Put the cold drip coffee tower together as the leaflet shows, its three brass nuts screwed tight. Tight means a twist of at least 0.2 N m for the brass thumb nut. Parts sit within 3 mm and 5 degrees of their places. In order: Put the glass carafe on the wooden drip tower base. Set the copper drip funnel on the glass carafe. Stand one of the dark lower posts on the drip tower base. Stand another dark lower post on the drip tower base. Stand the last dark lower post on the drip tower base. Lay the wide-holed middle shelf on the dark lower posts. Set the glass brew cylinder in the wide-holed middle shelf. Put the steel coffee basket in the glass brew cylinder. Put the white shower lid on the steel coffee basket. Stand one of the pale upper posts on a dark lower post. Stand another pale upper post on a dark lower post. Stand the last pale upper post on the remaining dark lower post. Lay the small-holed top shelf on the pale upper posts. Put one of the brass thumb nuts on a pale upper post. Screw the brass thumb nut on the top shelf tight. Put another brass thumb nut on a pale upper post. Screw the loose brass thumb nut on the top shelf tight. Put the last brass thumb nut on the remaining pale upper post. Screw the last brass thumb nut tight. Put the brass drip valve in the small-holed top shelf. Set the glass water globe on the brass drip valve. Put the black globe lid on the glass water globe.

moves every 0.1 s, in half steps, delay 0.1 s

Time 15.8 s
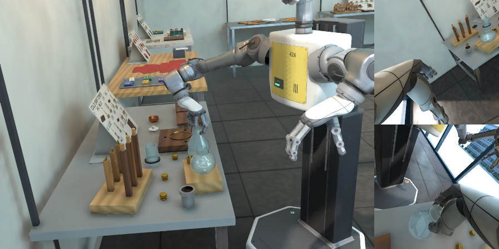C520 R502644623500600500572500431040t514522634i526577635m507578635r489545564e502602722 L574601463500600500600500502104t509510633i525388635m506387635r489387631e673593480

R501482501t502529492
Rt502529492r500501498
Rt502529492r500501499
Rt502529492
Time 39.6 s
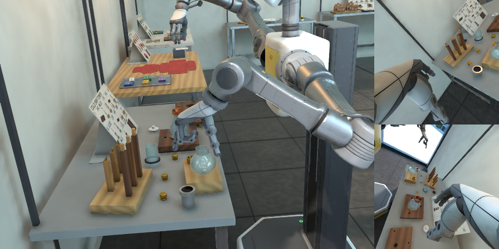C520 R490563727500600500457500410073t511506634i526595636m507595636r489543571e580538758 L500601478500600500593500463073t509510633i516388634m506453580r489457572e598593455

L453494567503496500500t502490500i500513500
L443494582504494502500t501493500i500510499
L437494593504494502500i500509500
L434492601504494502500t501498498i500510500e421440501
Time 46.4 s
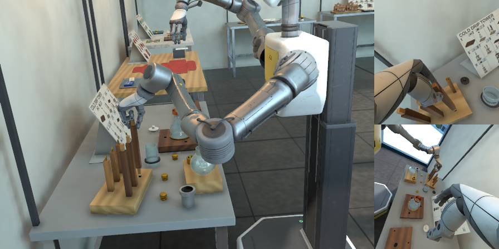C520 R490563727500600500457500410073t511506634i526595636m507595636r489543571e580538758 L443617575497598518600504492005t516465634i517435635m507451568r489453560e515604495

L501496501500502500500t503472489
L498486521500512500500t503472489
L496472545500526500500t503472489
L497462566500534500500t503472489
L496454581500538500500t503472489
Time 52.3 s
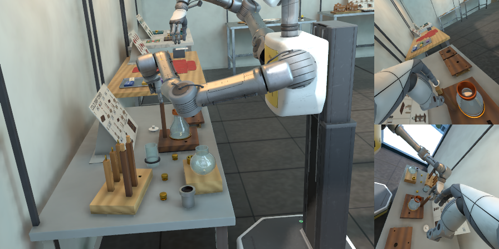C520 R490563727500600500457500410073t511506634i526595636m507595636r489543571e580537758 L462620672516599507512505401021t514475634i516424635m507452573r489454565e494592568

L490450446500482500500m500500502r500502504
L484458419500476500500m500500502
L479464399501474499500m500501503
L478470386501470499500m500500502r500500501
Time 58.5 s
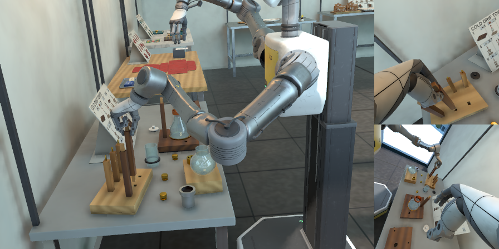C520 R490563727500600500457500410073t511506634i526595636m507595636r489543571e580538758 L440617558498599517600504492006t516466634i517436635m507452568r489454561e522600485

L511486523500508500500t503472489
L520472544500516500500t503472489
L528458567500524500500t503472489
L533450584501530499500t503472489
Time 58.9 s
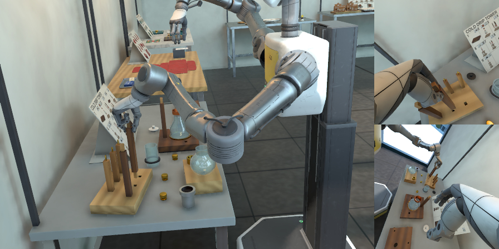C520 R489563727500600500457500410073t511506634i526595636m507595636r489543571e580538758 L442614563499599517599504486006t516466634i517436635m507452568r489454561e520599486

L537444597501536499500t503472489
L540442603500538500500t503472489
L541444604501540501500t503472489
L542446606503542500500t503472489
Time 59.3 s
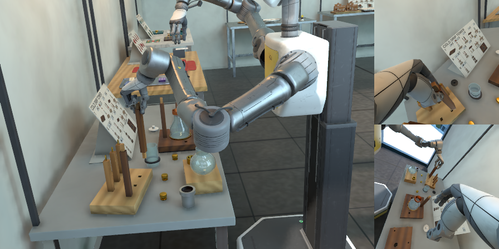C520 R490563727500600500457500410073t511506634i526595636m507595636r489543571e580538758 L449603583503599516592503462006t516466634i517436635m507452568r489454561e511593495

L541450607501546499500t503472489
L541454610501550499500t503472489
L542462614503556500500t503472489
L543468616503562500500t503472489
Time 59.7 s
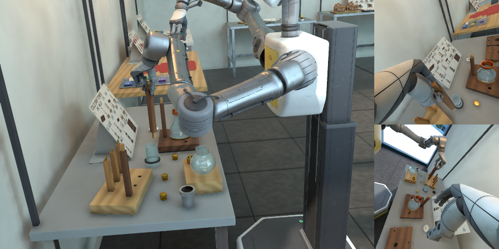C520 R490563727500600500457500410073t511506634i526595636m507595636r489543571e580538758 L458593607509599514574503433006t516466634i517436635m507452568r489454561e501587510

L542476617503564500500t503472489
L542482617503564500500t503472489
L541484619503558500500t503472489
L539480620503550500500t503472489
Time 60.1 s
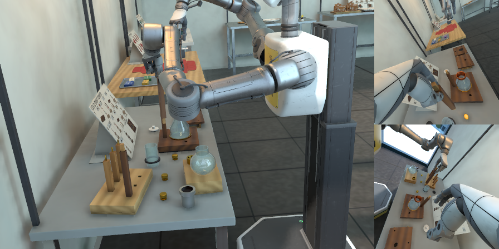C520 R490563727500600500457500410073t511506634i526595636m507595636r489543571e580538758 L468588632515599509536503407006t516466634i517436635m507452568r489454561e493581531

L539474617500536500500t503472489
L539472617501522501500t503472489
L538474616t503472489
L537482611503502500500t503472489
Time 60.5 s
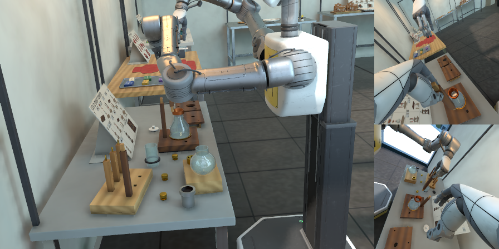C520 R489563728500600500457500410073t511506634i526595636m507595636r489543571e580538758 L476583658517599504508502400006t516466634i517436635m507452568r489454561e490574556

L534502600t503472489
L527522587t503472489
L522544570t503472489
L518564554t503472489
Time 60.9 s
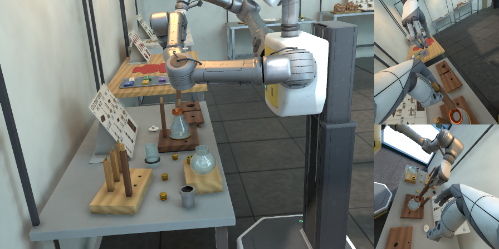C520 R490563728500600500457500410073t511506634i526595636m507595636r489543571e580538758 L483583681517598504506503400006t516466634i517436635m507452568r489454561e493570575

L513588540t503472489
L509604530t503472489
L505606517t503472489
L504596507t503472489
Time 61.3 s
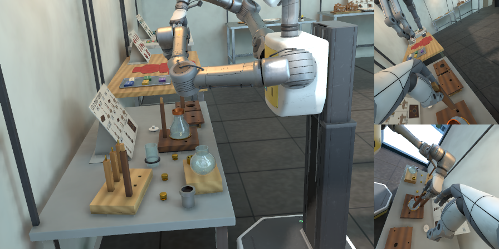C520 R490563727500600500457500410073t511506634i526595636m507595636r489543571e580538758 L486601691517598504506503400006t516466634i517436635m507452568r489454561e496580582

L503578500t503472489
L503556497t503472489
L503528497t503472489
Lt503472489
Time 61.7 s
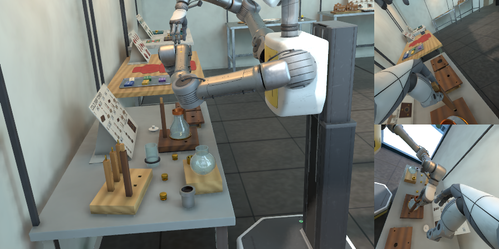C520 R490563727500600500457500410073t511506634i526595636m507595636r489543571e580538758 L486619692517598505507503400006t516466634i517436635m507452568r489454561e498591581

Lt503472489
Lt503472489
Lt503472489
L500504497500496500500t503472489e500496500
L502510496500494500500t503472489
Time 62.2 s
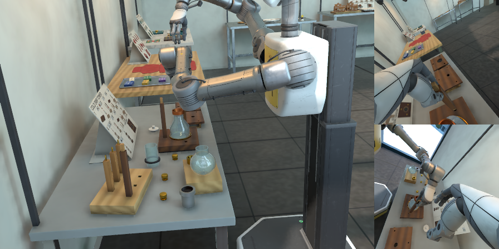C520 R490563727500600500457500410073t511506634i526595636m507595636r489543571e580538758 L486620692517598505507504400006t516466634i517436635m507452568r489454561e498592581

L502510496t503472489
L502510496t503472489
L501512499t503472489
L501512499t503472489
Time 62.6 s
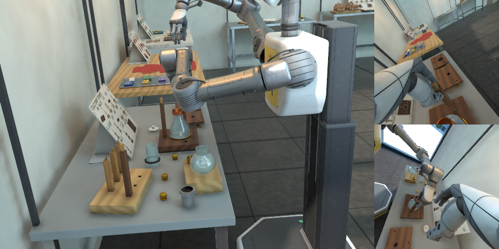C520 R490563727500600500457500410073t511506634i526595636m507595636r489543571e580537757 L486622692517598505510504401006t516466634i517436635m507452568r489454561e498593580

L503506497t503472489
Lt503472489
Lt503472489
Lt503472489
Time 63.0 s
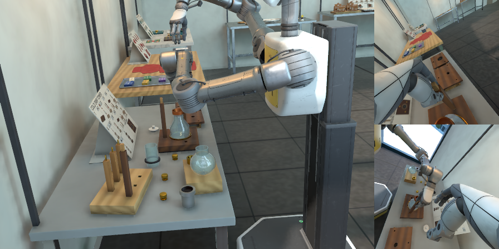C520 R490563727500600500457500410073t511506634i526595636m507595636r489543571e580537757 L486624692517598505509504401006t516466634i517436635m507452568r489454561e498594580

L501500499t503472489
L501508499500496500500t503472489
L504516499500492503500t503472489
L506520497500492503500t503472489
L503520497500494500500t503472489
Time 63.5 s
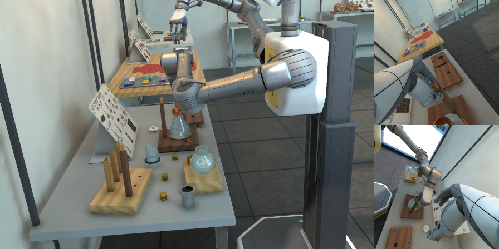C520 R490563727500600500457500410073t511506634i526595636m507595636r489543571e580537757 L486626692516599505512503401006t516466634i517436635m507452568r489454561e498595579

L501512499t503472489
Lt503472489
Lt503473489
Lt503473489
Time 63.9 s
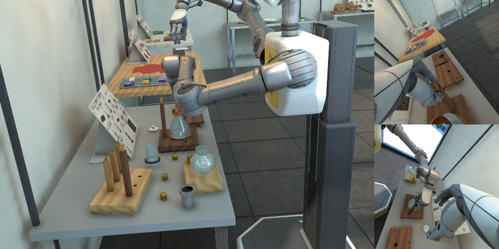C520 R490563727500600500457500410073t511506634i526595636m507595636r489543571e580537757 L486629692516599506515504401006t516466634i517436635m507452568r489454561e499597579

Lt502479493i504520492
L503500497t501493498i501507498
L503498497t500501500i499500500
Li499500500
L503498497i500499500
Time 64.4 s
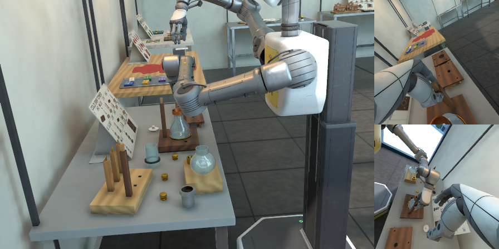C520 R490563727500600500457500410073t511506634i526595636m507595636r489543571e580537758 L486629692516599506515503401007t516467634i517435636m507452568r489454561e499597579

Lt500500499
L502494496t500502500i500497500
L501474499t499506500i499492499m500501503r500501503
L501452499t498509500i499489499m500501505r500501506
L500436494t499506501i499492500m500503506r500501506
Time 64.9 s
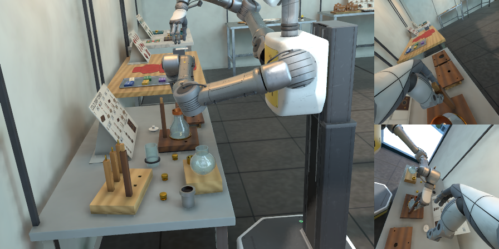C520 R490563727500600500457500410073t511506634i526595636m507595636r489543571e580537757 L486627692516599506515503401012t515470634i517431635m507452568r489454561e498596579

L498428486t500502500m500501508r500501506
L491430470m500500507r500501505
L482440451t500499500
L471450426
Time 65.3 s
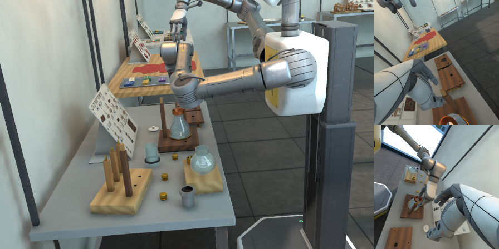C520 R490563728500600500457500410073t511506634i526595636m507595636r489543571e580537757 L485613689516599506515503401021t514475634i516423635m507454577r489456569e496589577

L462458404m499499501
L456466390500498500500
L455474383499496499500
L455480377499490499500i500501500m500500501
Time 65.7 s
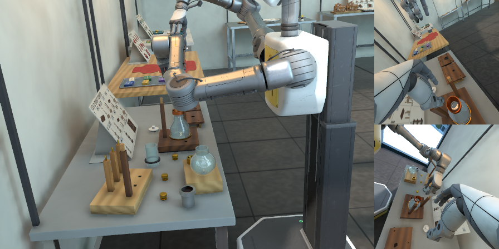C520 R489563727500600500457500410073t511506634i526595636m507595636r489543571e580537757 L477604670515599507516504401021t514475634i516423636m507453579r489456571e492586562

L458482377499484499500
L461484374499476499500e507498394
L461484374499472499500
L462486373499470499500
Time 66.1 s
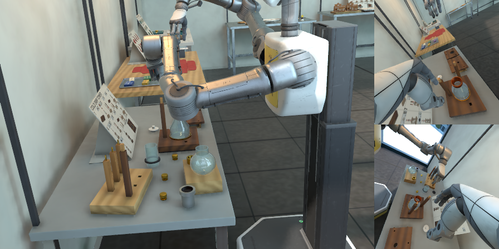C520 R489563727500600500457500410073t511506634i526595636m507595636r489543571e580537757 L467600644514599508528504404021t514475634i516423636m507453580r489456571e492587539

L464486375499468499500
L465488373499464499500
L467490372499462499500
L468492370500460500500
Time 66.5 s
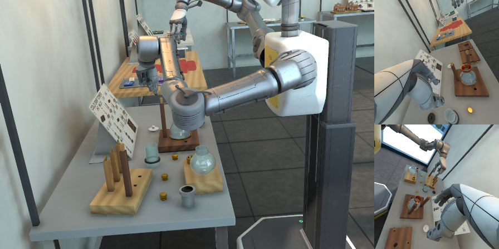C520 R489563727500600500457500410073t511506634i526595636m507595636r489543571e580537757 L459597618513599512550504414021t514475634i516423636m507453580r489456571e498587517

L470494372500458500500
L470498372499456499500
L468502373499456499500
L468506373500456500500
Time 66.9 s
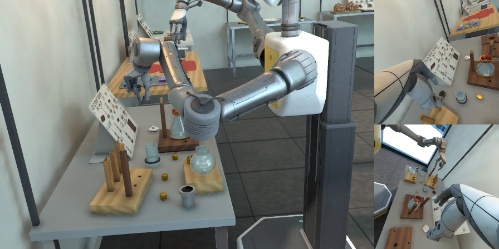C520 R490563727500600500457500410073t511506634i526595636m507595636r489543571e580537757 L451596591508598516574504433021t514475634i516423636m507453580r489456571e508587498

L471510373499456501500
L471518373497454500500
L471524379499454499500
L472528392500458500500
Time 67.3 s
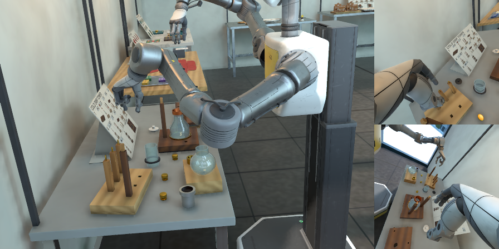C520 R490563727500600500457500410073t511506634i526595636m507595636r489543571e580537757 L444598564503598517592504461021t514475634i516423636m507453580r489456571e519588484

L477532406499464501500
L482534429499474501500
L489536450499482501500
L495538474
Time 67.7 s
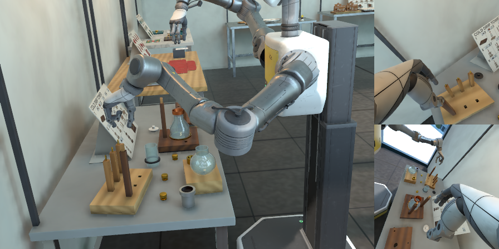C520 R490563727500600500457500410073t511506634i526595636m507595636r489543571e580537758 L438605544498598518599504487021t514475634i516423636m507453580r489456571e527590477

L500536492
L501522499
hold
hold
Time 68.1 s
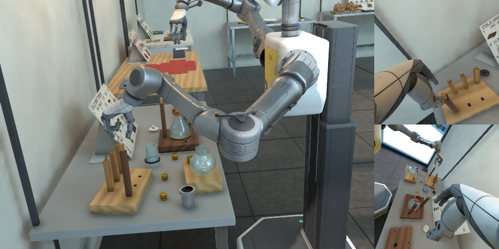C520 R489563727500600500457500410073t511506634i526595636m507595636r489543571e580537758 L437612540498598518599504490021t514475634i516423636m507453580r489456571e530594476

hold
L503518500
L503536503499500499500
L503546500
L501546499
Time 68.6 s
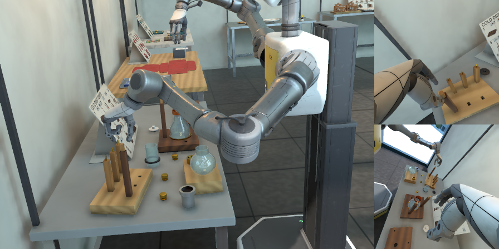C520 R490563727500600500457500410073t511506634i526595636m507595636r489543571e580537758 L438616541498599517599504490021t514475634i516423636m507453580r489456571e530596477

L503542500
L501534499
L501524499
L503518497
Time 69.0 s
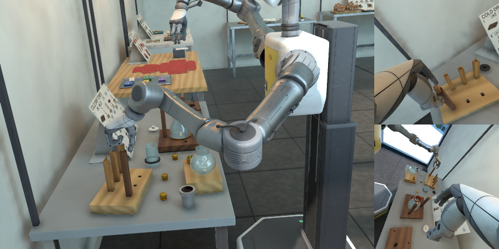C520 R490563727500600500457500410073t511506634i526595636m507595636r489543571e580537758 L437625541498599517599503490021t514475634i516423636m507453580r489456571e532601477

hold
hold
L503498500
hold
hold
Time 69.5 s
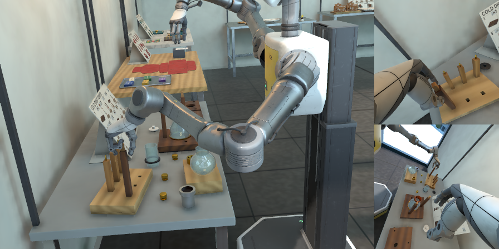C520 R490563727500600500457500410073t511506634i526595636m507595636r489543571e580537758 L438627541498599517599503490021t514475634i516423636m507453580r489456571e532602477

hold
L500502497t500497500i500504500
L500504497t501495500i500506500
L500504497i500506500
Lt501496500i500506500
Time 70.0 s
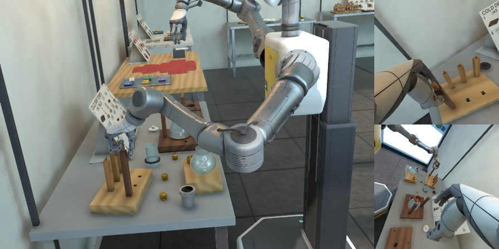C520 R490563727500600500457500410073t511506634i526595636m507595636r489543571e580537758 L437628541498599517599503490015t515472634i516427636m507453580r489456571e532603477

Lt500496500i500506500
L503498500t501496500i501506500
Lt501496500i501506500
Lt501496500i501506500
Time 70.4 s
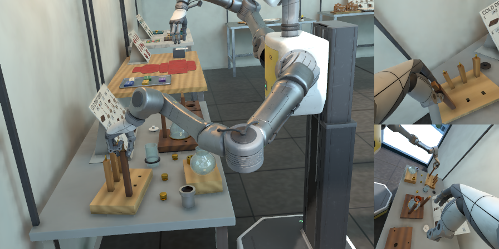C520 R490563727500600500457500410073t511506634i526595636m507595636r489543571e580537758 L437628541498599517599503490008t516468634i517433636m507453580r489456571e532603477

Lt500491497i501510496m500500499
Lt502480493i503520492m500500496r500500497
Lt503472489i505527487
Lt503472489m500500496r500500497
L501494499t503472489m500500497r500500497
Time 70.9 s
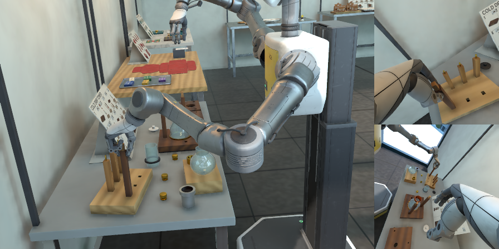C520 R489563727500600500457500410073t511506634i526595636m507595636r489543571e580537758 L437628541498599517599503490005t516466634i517436635m507453577r489456569e532603477

L501488499t503472489m500500497r500500497
L501480499t503473489i505527488m500500497r500500497
L503474500t503473489m500500497r500499497
L503464497t503473489m500500497r500499497
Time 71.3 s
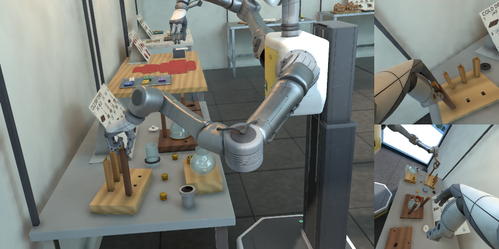C520 R490563727500600500457500410073t511506634i526595636m507595636r489543571e580537758 L437626541498599517599503490005t516466634i517436635m507453574r489456565e532602477

L503460497t503473490m500500497r500499497
L501464499t503473490m500500497
L501470499t503473490m500499497r500499498
L501482499t503473490
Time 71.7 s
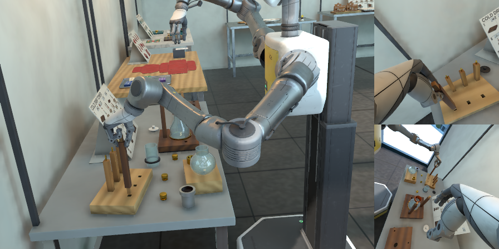C520 R490563727500600500457500410073t511506634i526595636m507595636r489543571e580537758 L437619541498599517599504490005t516466634i518436635m507452570r489455561e531598477

Lt503473490r499499499
Lt503473490
Lt503473490
L506496503t503473489
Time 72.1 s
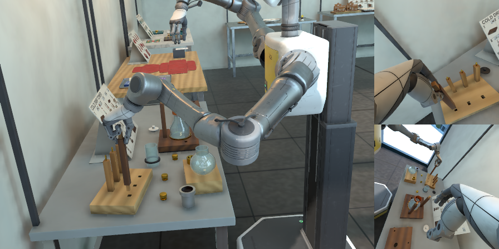C520 R489563727500600500457500410073t511506634i526595636m507595636r489543571e580537758 L437617541498599517599503490006t516466634i518436635m507451568r488454560e530597477

L514492523t503473489
L521486549t503473489
L531480573t503473490
L536478587t503473490
